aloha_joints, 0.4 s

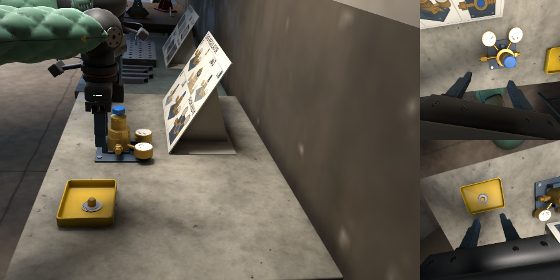R joints 28 108 -24 124 106 -86 45, 503 -588 162, 0 0 -100, 33 94 0, 44. L joints 96 -2 -80 93 96 -99 -124, 602 -311 183, 0 -1 -100, -65 -76 0, 78. Torso joints 555. Camera 305 -1374 534, 46 79 -42, 88 -47 8
[1.669, -0.028, -1.400, 1.630, 1.667, -1.722, -2.172, 0.71, 0.490, 1.886, -0.416, 2.160, 1.846, -1.493, 0.781, 0.40, 0.555]

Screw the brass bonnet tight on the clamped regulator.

[1.674, 0.002, -1.396, 1.660, 1.682, -1.729, -2.168, 0.71, 0.491, 1.887, -0.419, 2.158, 1.847, -1.492, 0.778, 0.40, 0.554]
